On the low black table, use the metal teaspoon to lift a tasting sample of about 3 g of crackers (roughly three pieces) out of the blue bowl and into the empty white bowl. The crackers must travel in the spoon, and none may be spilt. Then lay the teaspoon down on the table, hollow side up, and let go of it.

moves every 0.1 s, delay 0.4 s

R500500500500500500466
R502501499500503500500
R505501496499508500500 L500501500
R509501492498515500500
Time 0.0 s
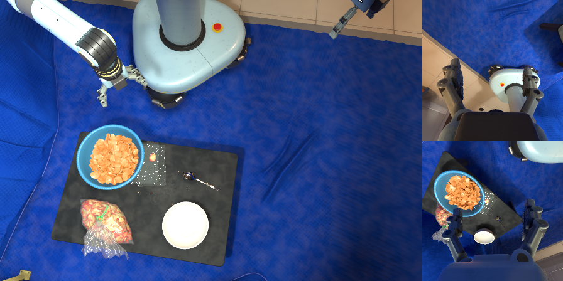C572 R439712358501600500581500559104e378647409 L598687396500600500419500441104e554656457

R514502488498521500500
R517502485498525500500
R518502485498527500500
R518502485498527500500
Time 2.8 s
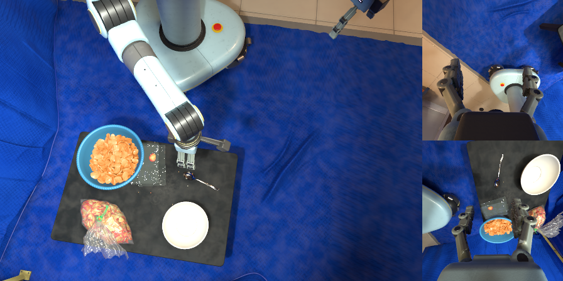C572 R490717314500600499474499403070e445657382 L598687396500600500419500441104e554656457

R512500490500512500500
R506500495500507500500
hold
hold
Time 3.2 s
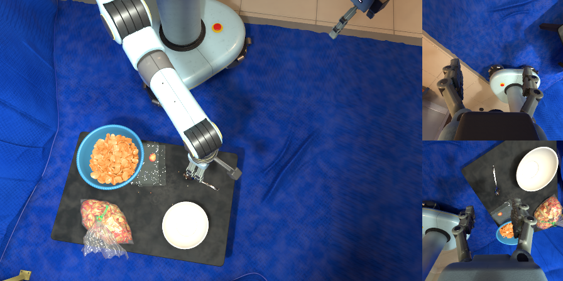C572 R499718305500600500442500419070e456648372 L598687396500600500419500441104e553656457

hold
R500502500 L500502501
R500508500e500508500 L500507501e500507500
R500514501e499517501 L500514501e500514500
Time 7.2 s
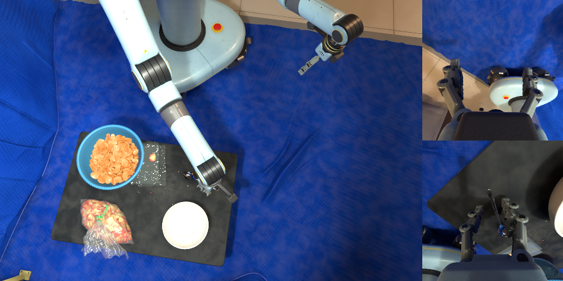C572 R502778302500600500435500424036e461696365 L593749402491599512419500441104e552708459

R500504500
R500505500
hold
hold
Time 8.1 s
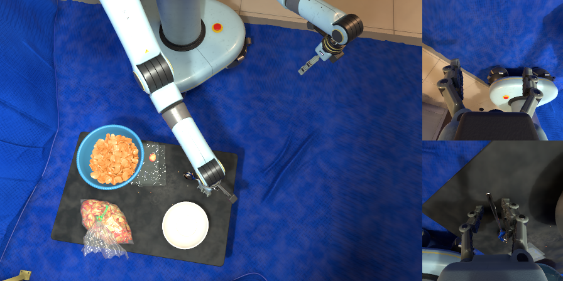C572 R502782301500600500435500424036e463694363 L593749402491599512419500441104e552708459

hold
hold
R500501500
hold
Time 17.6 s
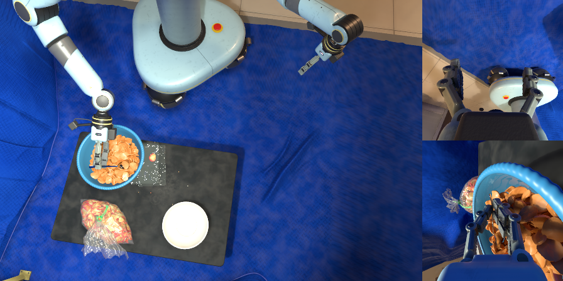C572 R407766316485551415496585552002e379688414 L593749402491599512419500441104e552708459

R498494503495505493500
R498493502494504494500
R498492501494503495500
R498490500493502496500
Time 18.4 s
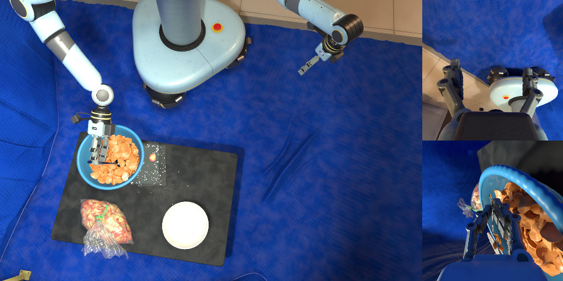C572 R406762318484546413521588543002e377686416 L593749402491599512419500441104e552708459

R495486500484501500500
R497491500490500500500
hold
hold
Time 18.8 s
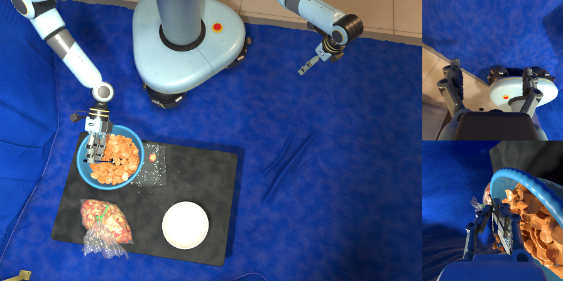C572 R404756318484532407525593528002e377686419 L593749402491599512419500441104e552708459

hold
hold
hold
R502500499
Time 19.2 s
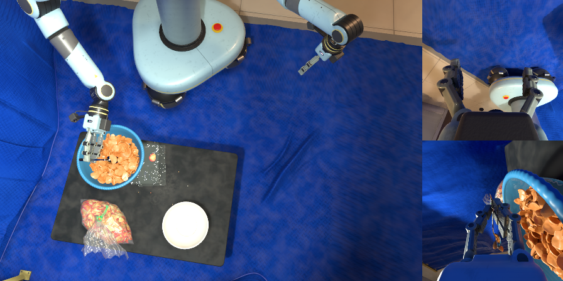C572 R403752318483518403525596514002e379688420 L593749402491599512419500441104e552708459

R505499497
R510497493500501500500
R515495489500502500500
R521494485500502500500
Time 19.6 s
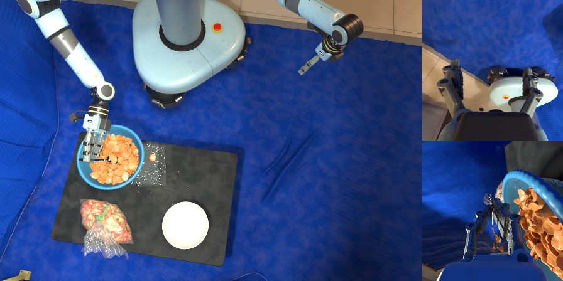C572 R403752318483518403525596514002e379688421 L593749402491599512419500441104e552708459

R525493482500502500500
R529493479500503500500
R532494477500503500500
R534495476500503500500
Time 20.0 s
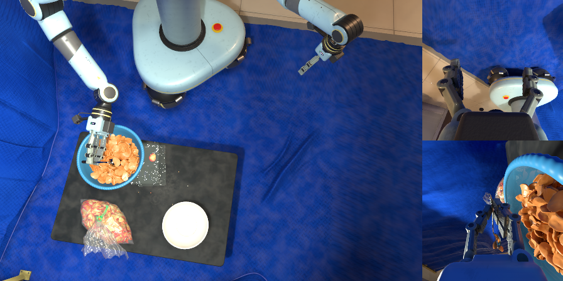C572 R407751315482518403525596513002e381690419 L593749402491599512419500441104e552708459

R533496476501503500500
R533498476501503500500
R534500476500503500500
R534502476500503500500
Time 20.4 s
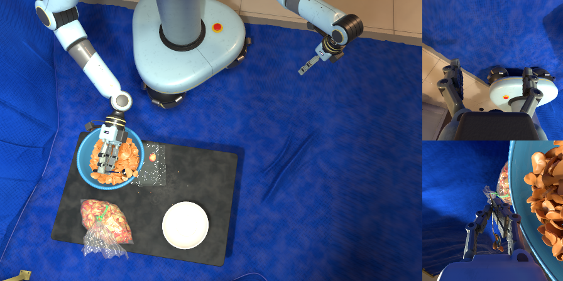C572 R419748306478518404525596512002e391698416 L593749402491599512419500441104e552708459

R533504476501503500500
R533506477501503500500
R533508477501503500500
R532510477500503501500
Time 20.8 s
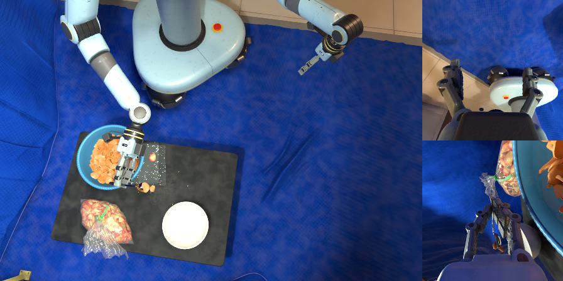C572 R433747296473518406526596511002e406706409 L593749402491599512419500441104e552708459

R531511477500503500500
R530512479501503500500
R527511482
R522510485501502500500
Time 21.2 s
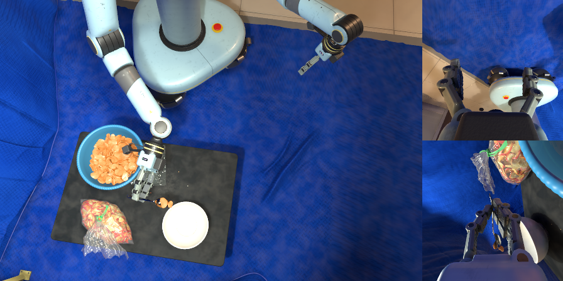C572 R447750285468519407526596510002e424711400 L593749402491599512419500441104e552708459

R517508488
R512505492
R507503496
R503502498
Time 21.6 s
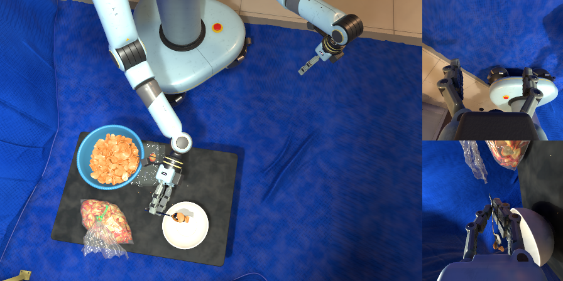C572 R459754276464518409525596509002e441710389 L593749402491599512419500441104e552708459

R501501499500501500500
hold
hold
R501500499505498506500
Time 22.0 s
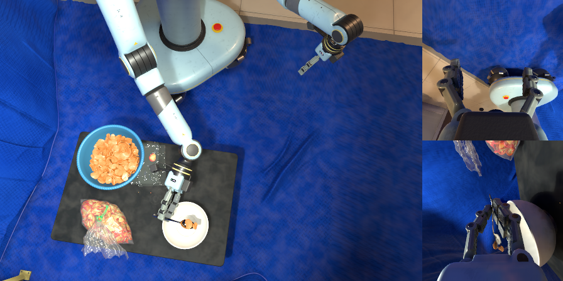C572 R465757272463519409525596509002e449707383 L593749402491599512419500441104e552708459

R502500497510496512500
R502499496512495515500
R503499495512495516500
R503500495512494516500
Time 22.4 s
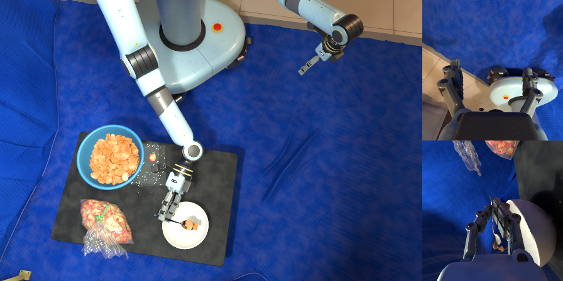C572 R465757272462519409525596509002e450707382 L593749402491599512419500441104e552708459

R504500493511493516500
R504500493511492516500
R504500492512492516500
R505500491512492516500
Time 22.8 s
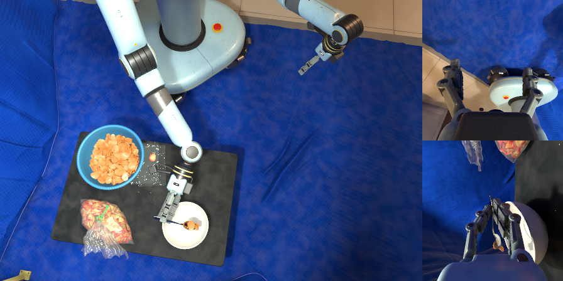C572 R466757270463526411504596526002e449707381 L593749402491599512419500441104e552708459

R507500490511491516500
R507501491510490516500
R507501491509490516500
R507501492507490515500
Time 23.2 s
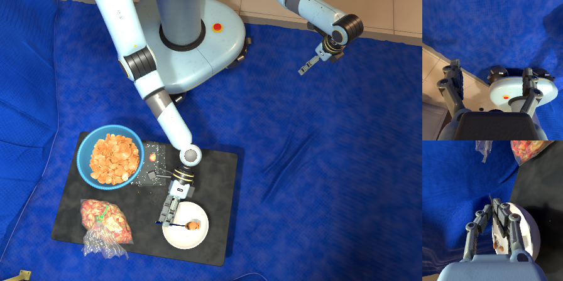C572 R468757267466533412478589541002e449706379 L593749402491599512419500441104e552708459

R507500493506491515500
R507500493506491514500
R508500494505491514500
R507501494504491514500
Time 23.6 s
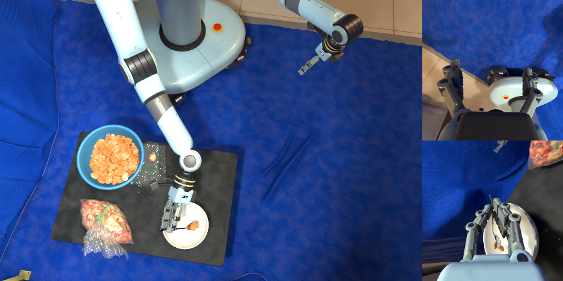C572 R470757263470538413453573549002e450704376 L593749402491599512419500441104e552708459

R506501495504492512500
R504500497503495507500
hold
hold
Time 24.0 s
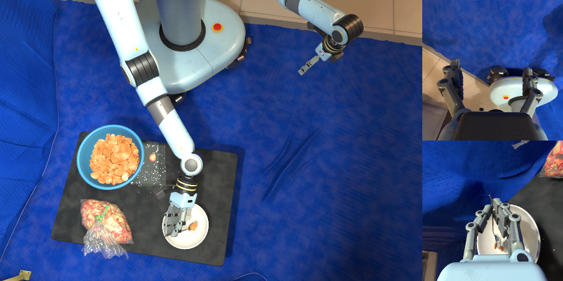C572 R473757260473539412432557546002e452703373 L593749402491599512419500441104e552708459

hold
hold
hold
hold
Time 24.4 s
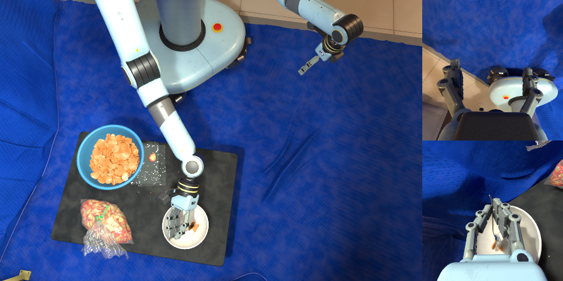C572 R475757258475540412423547543002e453702371 L593749402491599512419500441104e552708459

R500500501500500501500
hold
R497497502498501498500
R494492504496503495500
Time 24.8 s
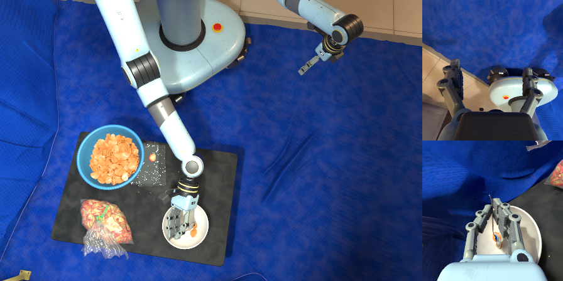C572 R475757258475540412423547543002e453702371 L593749402491599512419500441104e552708459

R491490506495504494500
R491489506494505492500
R490490506493506491500
R490489507493507490500
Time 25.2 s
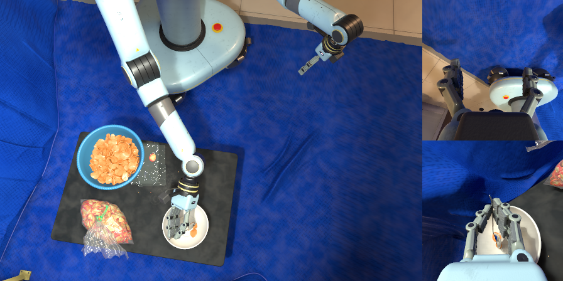C572 R475756259475539412423547543002e452703372 L593749402491599512419500441104e552708459

R489491508492507489500
R489491509491507487500
R489493509491508485500
R490493509491509484500
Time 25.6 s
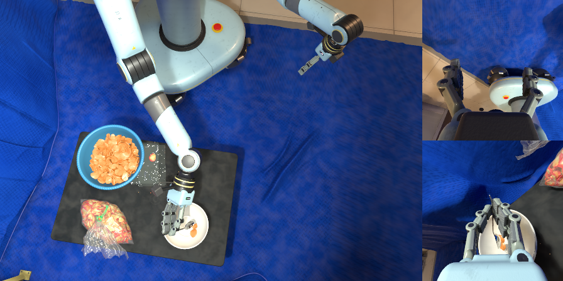C572 R471752261473535410432559544002e448705376 L593749402491599512419500441104e552708459

R490494510490509483500
R491496510489508482500
R494498507492506487500
hold
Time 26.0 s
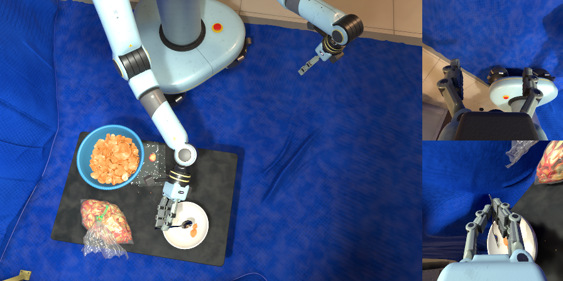C572 R467748265469530410450576542002e444707381 L593749402491599512419500441104e552708459

R500500500499501499500
hold
hold
R497491503
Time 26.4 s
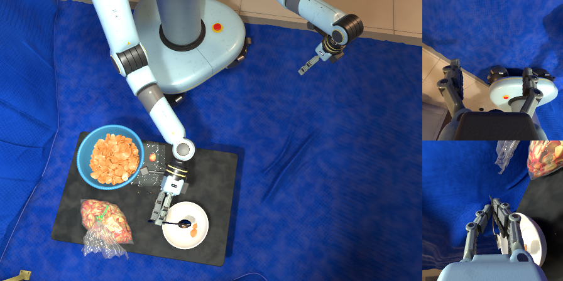C572 R463746269466525410474590535002e442708384 L593749402491599512419500441104e552708459

R492481506
R478474514501501502500
R464474523501502505500
R454479529500501506500
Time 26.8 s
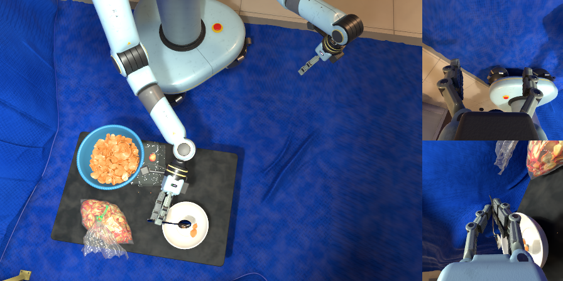C572 R463746269465525410475591534002e442708384 L593749402491599512419500441104e552708459

R450486531500500506500
R449493532501498506500
R449497532502497506500
R448501533503495505500
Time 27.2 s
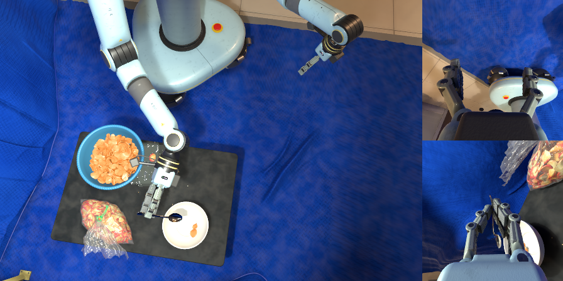C572 R454737275463525410473589536002e431710391 L593749402491599512419500441104e552708459

R449503533504494505500
R449506532505493504500
R449510532507493503500
R450514532509492503500
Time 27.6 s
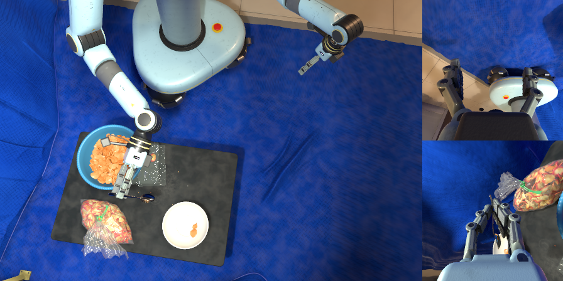C572 R434732288464524410465586537002e405705401 L593749402491599512419500441104e552708459

R451517531510491502500
R456521528510492501500
R463524523509494501500
R475523515507496501500
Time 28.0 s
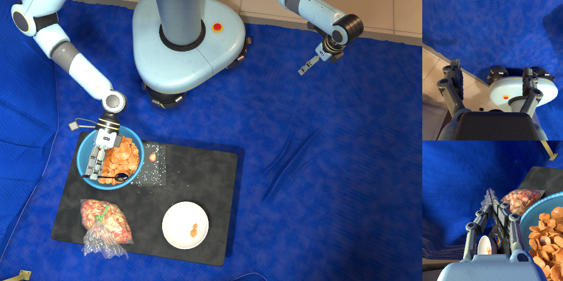C572 R413735302473530408456581539002e376685405 L593749402491599512419500441104e552708459

R487518508
R495510503502500500500
hold
hold
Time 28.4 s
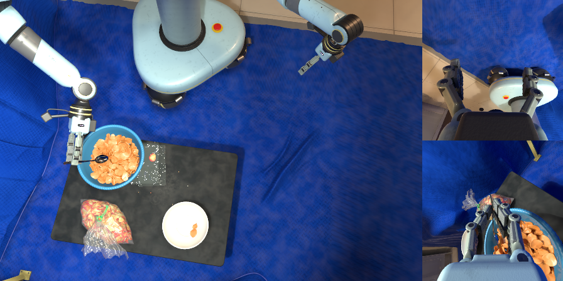C572 R395743315483542411450574544002e361662400 L593749402491599512419500441104e552708459

hold
R504506499
R507511499
R508513498
